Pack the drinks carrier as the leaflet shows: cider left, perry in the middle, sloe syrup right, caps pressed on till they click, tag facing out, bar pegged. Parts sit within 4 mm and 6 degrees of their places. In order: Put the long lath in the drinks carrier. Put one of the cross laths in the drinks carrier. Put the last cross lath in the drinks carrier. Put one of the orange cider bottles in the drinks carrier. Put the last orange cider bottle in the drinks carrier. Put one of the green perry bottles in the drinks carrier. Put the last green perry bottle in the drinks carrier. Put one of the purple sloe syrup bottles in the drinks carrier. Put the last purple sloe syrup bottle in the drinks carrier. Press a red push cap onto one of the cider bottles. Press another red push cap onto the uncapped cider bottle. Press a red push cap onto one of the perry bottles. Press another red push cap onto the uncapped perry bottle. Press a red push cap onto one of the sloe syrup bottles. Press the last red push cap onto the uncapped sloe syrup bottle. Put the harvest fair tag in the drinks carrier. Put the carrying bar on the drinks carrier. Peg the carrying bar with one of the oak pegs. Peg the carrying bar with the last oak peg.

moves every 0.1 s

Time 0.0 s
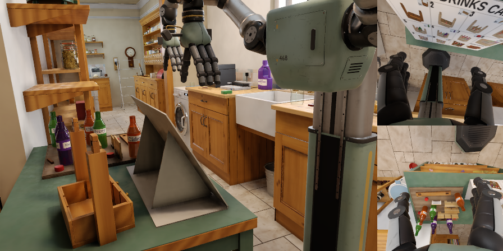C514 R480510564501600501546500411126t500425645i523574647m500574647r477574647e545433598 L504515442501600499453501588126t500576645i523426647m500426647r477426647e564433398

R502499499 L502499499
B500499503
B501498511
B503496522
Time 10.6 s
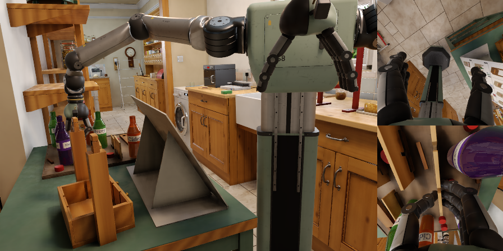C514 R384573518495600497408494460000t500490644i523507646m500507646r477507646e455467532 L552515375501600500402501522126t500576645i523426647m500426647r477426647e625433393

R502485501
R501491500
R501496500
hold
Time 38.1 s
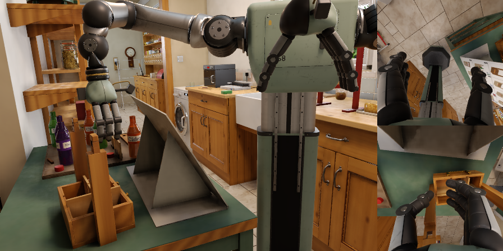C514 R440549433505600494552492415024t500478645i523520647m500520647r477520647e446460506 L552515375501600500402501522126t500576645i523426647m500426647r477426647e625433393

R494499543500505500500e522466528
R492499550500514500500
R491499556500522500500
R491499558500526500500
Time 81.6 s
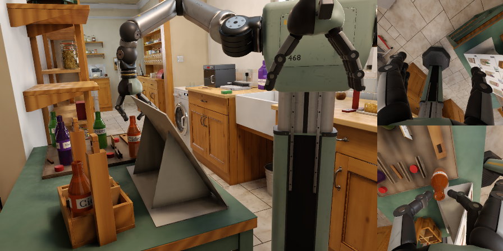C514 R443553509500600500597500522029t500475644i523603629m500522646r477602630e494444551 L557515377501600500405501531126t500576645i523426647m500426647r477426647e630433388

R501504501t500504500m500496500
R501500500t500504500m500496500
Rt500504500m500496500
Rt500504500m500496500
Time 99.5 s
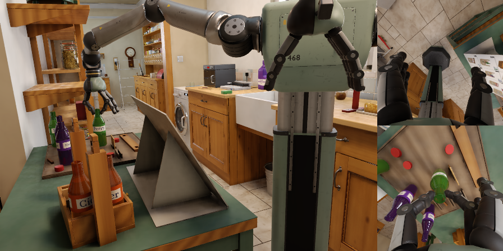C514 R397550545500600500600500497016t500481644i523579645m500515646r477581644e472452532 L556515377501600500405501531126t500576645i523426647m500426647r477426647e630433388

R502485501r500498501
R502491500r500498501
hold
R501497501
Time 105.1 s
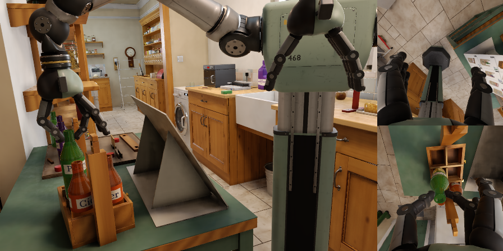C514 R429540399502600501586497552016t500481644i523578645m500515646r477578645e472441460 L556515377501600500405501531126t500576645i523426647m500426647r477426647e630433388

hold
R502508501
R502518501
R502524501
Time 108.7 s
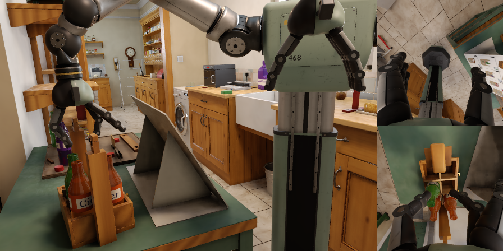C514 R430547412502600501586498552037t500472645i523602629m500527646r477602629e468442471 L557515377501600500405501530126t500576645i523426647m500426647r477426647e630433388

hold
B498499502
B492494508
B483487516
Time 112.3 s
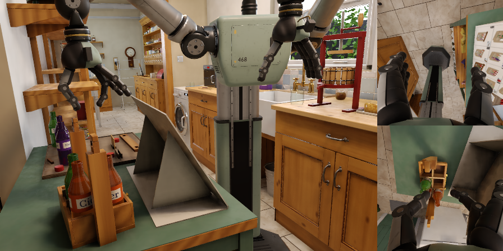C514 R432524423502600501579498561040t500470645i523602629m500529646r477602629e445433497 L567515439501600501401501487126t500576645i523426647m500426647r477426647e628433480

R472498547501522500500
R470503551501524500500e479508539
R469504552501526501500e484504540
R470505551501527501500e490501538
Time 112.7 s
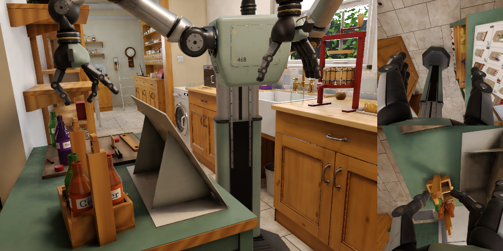C514 R418525443502600500596498529040t500470645i523602629m500529646r477602629e435435516 L566515439501600501401501487126t500576645i523426647m500426647r477426647e628433480

R471505551501528500500e495499537
R470505552501528500500e496501536
R470504551501528501500e496504534
R469505552501529501500e497506533
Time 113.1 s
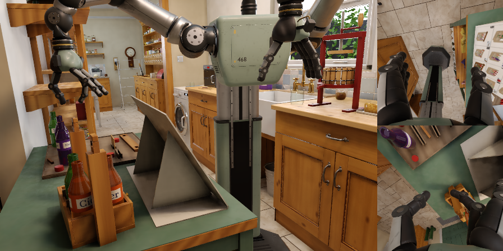C514 R404528465502600499599498486040t500470645i523602629m500529646r477602629e432436533 L567515439501600501401501487126t500576645i523426647m500426647r477426647e628433480

R469505551500528500500e498506530
R470504551500528500500
R471505551501529500500
R470505551501529501500
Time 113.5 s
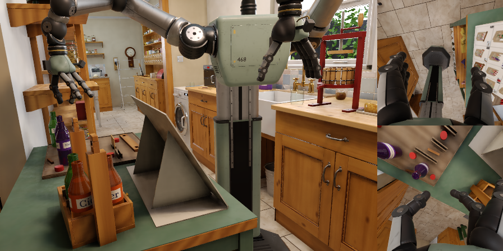C514 R389530487502600499584498446040t500470645i523602629m500529646r477602629e431439547 L566515439501600501401501487126t500576645i523426647m500426647r477426647e628433480

R469505551501529501500
R469504551501528500500
R469505551501528500500
R470505551501527500500
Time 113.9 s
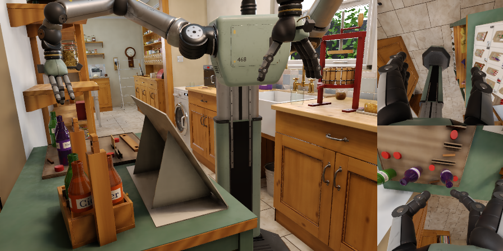C514 R375533508501600499553499415040t500470645i523602629m500529646r477602629e431442555 L566515439501600501401501487126t500576645i523426647m500426647r477426647e628433480

R470505551500527501500
R470505550500526501500
R470505551501525500500
R470505551501525500500
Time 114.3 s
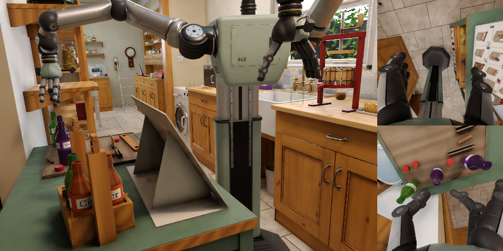C514 R360535530501600499516499401040t500470645i523602629m500529646r477602629e429447557 L567515439501600501401501487126t500576645i523426647m500426647r477426647e628433480

R470505551501524500500
R471506550501521500500
R473506547500519501500
R477507539500516501500
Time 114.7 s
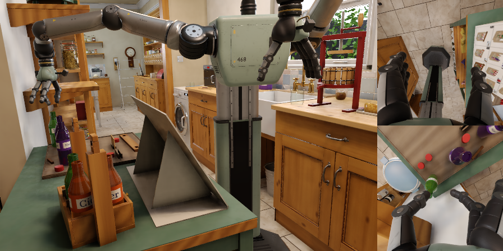C514 R346538551501600499482499402040t500470645i523602629m500529646r477602629e423457550 L566515439501600501401501487126t500576645i523426647m500426647r477426647e628433480

R483508529501512501500
R491513516501507501500
R498516507
R501511503
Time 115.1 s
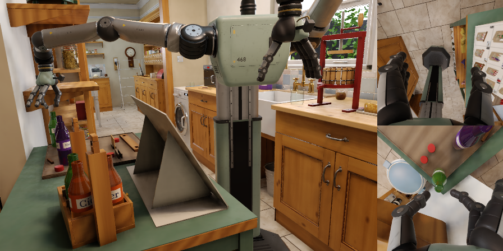C514 R341544559500600499471500404040t500470645i523602629m500529646r477602629e420467546 L566515439501600501401501487126t500576645i523426647m500426647r477426647e628433480

hold
hold
hold
hold
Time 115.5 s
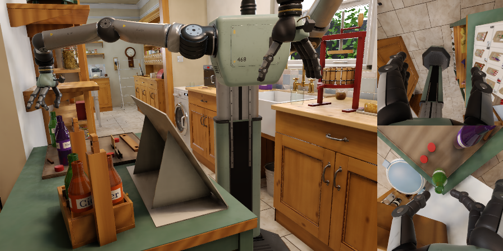C514 R341545559500600500471500404040t500470645i523602629m500529646r477602629e420468546 L566515439501600501401501487126t500576645i523426647m500426647r477426647e628433480

hold
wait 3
R502500501
R502500502
hold
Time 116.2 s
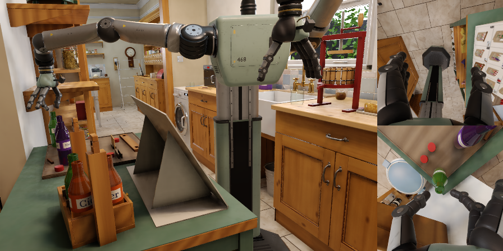C514 R341545559500600500471500404040t500470645i523602629m500529646r477602629e420468546 L566515439501600501401501487126t500576645i523426647m500426647r477426647e628433480

R502499501500501500500
hold
R502500501500500500500t500502500m500499500r500501500
R501504501t500505500m500495500
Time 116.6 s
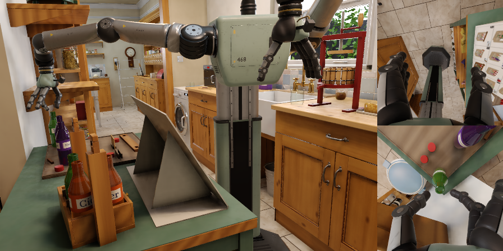C514 R341546559500600500470500404039t500471645i523602629m500528646r477603628e420468546 L566515439501600501401501487126t500576645i523426647m500426647r477426647e628433480

R500510501t500505500
R500514501t500505500m500495500
R501516501t500505500m500495500
R502514501t500505500m500496500
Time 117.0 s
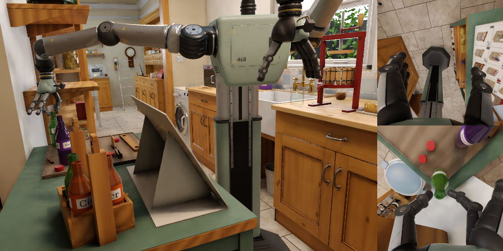C514 R340552559500600500470500404027t500477645i523602629m500522646r477603629e419471546 L566515439501600501401501487126t500576645i523426647m500426647r477426647e628433480

R502510500t500505500m500496500
Rt500505500m500496500
Rt500501500m500496500
Rt500499500m500496500
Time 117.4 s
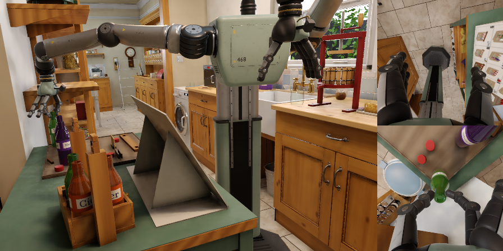C514 R340554559500600500470500404020t500480645i523602629m500518647r477603629e419472547 L566515439501600501401501487126t500576645i523426647m500426647r477426647e628433480

Rt500502500m500499500
Rt500510497i500497502m500490496r500498502
Rt500517493i500494505m500480491r500495504
Rt500520491i500494505m500473487r500492506
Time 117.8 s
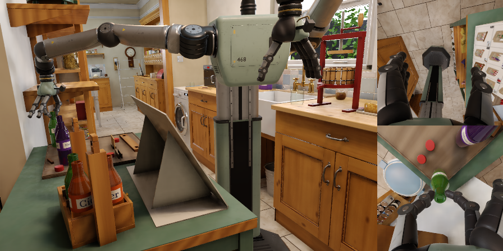C514 R340554559500600500470500404017t500482645i523599632m500517646r477599632e419473547 L566515439501600501401501487126t500576645i523426647m500426647r477426647e628433480

R502499501i500494505r500494505
Ri500494505r500494505
Ri500493505r500493505
R502498501i500493504
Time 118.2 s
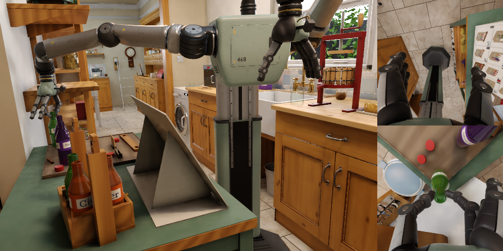C514 R340554559500600500470500404016t500482644i523591638m500516646r477591638e419473547 L566515439501600501401501487126t500576645i523426647m500426647r477426647e628433480

R502495501i500493504r500495503
R502490501i500493504r500494503
R502485502i500493504r500494503
R502482502i500493504m500473487r500494503
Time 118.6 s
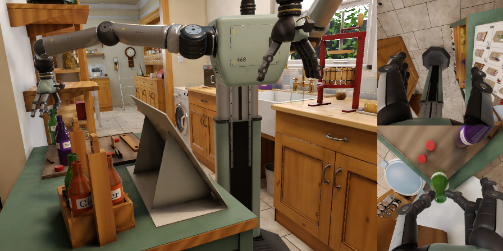C514 R340551559500600500471500404016t500482644i523583643m500516646r477584642e419471546 L566515439501600501401501487126t500576645i523426647m500426647r477426647e628433480

R502483501i500494503r500494503
R503487501
R503493501r500496502
hold
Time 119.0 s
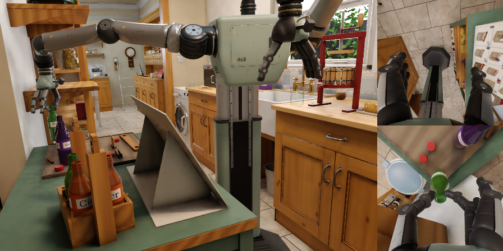C514 R340547559500600500470500404016t500482644i523578645m500516646r477579645e419469546 L566515439501600501401501487126t500576645i523426647m500426647r477426647e628433480

hold
R502483501500498500500
R502467501500496500500
R503454502500494500500
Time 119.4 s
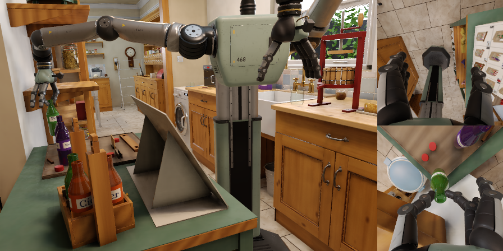C514 R340538559500600500474500403016t500482644i523578645m500516646r477578645e420466544 L566515439501600501401501487126t500576645i523426647m500426647r477426647e628433480

R504448502500492500500
R503445501499491500500
R503444500499491500500
R508449495500491500500
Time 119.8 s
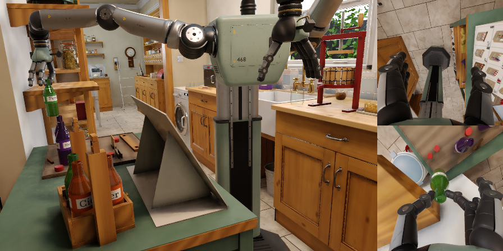C514 R340515558500600500488500401016t500482644i523578645m500516646r477578645e422456541 L566515439501600501401501487126t500576645i523426647m500426647r477426647e628433480

R514455488500490500500
R522467476499490500500
R529479466499491500500
R533490461499490500500
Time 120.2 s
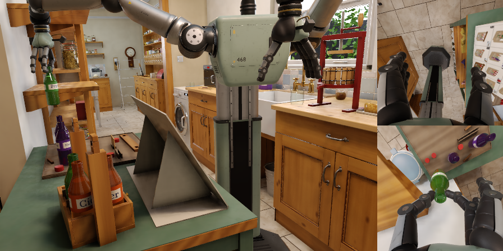C514 R350503546500600500502500400016t500483644i523578645m500516646r477578645e429440539 L566515439501600501401501487126t500576645i523426647m500426647r477426647e628433480

R535495459499488499500e525468517
R536497458499488499500
R535497459500488500500
R535497458499488500500
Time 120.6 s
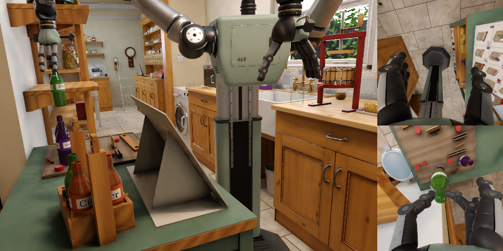C514 R366503528500600500521500402016t500483644i523578645m500516646r477578645e440428548 L566515439501600501401501487126t500576645i523426647m500426647r477426647e628433480

R535498457499488499500
R535498458499488499500
R535497458499488500500
R534497459499488500500
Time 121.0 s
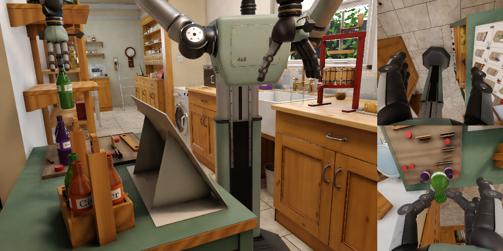C514 R381503509500600500539500408016t500483644i523578645m500516646r477578645e444424553 L566515439501600501401501487126t500576645i523426647m500426647r477426647e628433480

R535497459499487499500
R535497458499487499500
R535498458499487500500
R534498458499488500500e500496485
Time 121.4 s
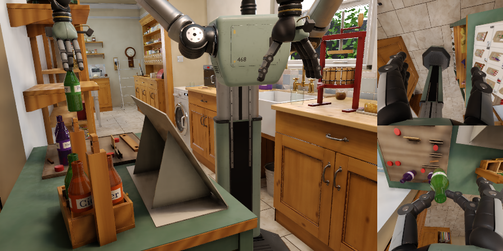C514 R396503491500600499556499417016t500483644i523578645m500516646r477578645e445422551 L566515439501600501401501487126t500576645i523426647m500426647r477426647e628433480

R534497459500488499500e498497482
R534497459499488499500e494501481
R534498458499488499500
R534498459499488500500
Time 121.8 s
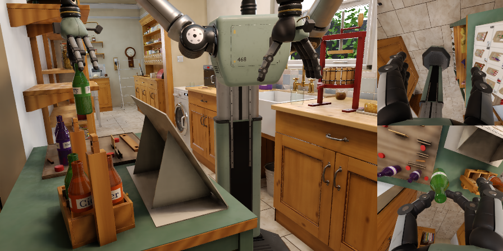C514 R411503472501600500570499428016t500483644i523578645m500516646r477578645e444422543 L566515439501600501401501487126t500576645i523426647m500426647r477426647e628433480

R535497458499488500500
R535497458499488500500
R534498459499488499500
R532501458499488499500
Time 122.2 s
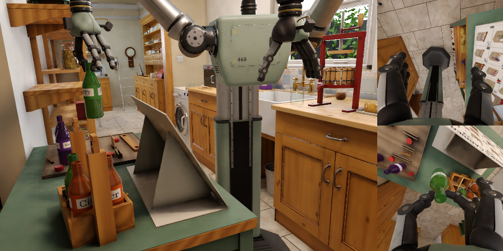C514 R427503454502600499582498443016t500483644i523578645m500516646r477578645e445420530 L566515439501600501401501487126t500576645i523426647m500426647r477426647e628433480

R529504457499489500500
R525509456499489500500
R522514454499489499500e503510454
R517519455499490499500e499518452
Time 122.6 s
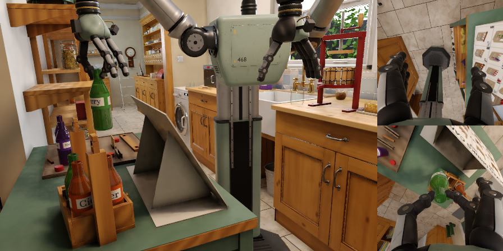C514 R438509433502600500590498457016t500483644i523578645m500516646r477578645e448422512 L567515439501600500401501487126t500576645i523426647m500426647r477426647e628433480

R512523456499490500500e502519453
R508526457499491500500
R506528458499491500500
R504527462499492500500
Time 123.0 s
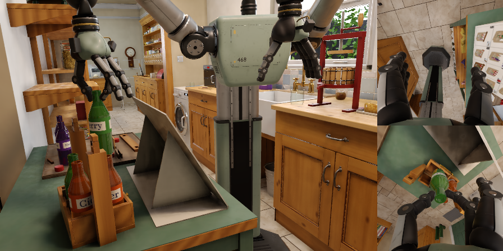C514 R441522414503600501595498470016t500483644i523578645m500516646r477578645e452430492 L566515439501600501401501487126t500576645i523426647m500426647r477426647e628433480

R503526469499493500500
R502524482
R501521494498498501500
R500511500
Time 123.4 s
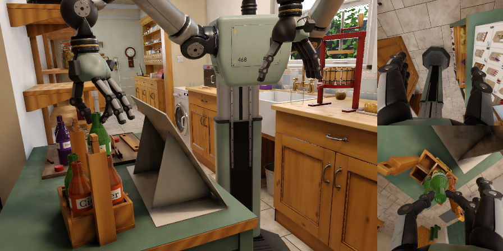C514 R442533407502600500597498476016t500483644i523578645m500516646r477578645e454437482 L566515439501600501401501487126t500576645i523426647m500426647r477426647e628433480

hold
hold
hold
R501497501500500500500
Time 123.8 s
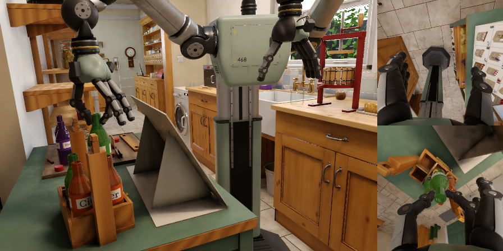C514 R442533407502600499597498476016t500483644i523578645m500516646r477578645e453437482 L567515439501600501401501487126t500576645i523426647m500426647r477426647e628433480

hold
hold
hold
hold
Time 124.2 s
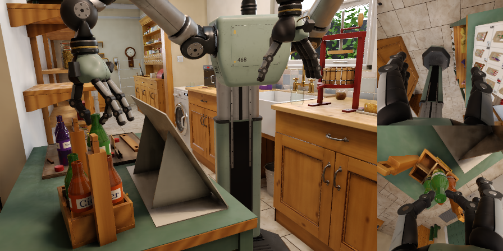C514 R442533407502600500597498476016t500483644i523578645m500516646r477578645e453437482 L566515439501600501401501487126t500576645i523426647m500426647r477426647e628433480

hold
hold
R501498502
R501499502
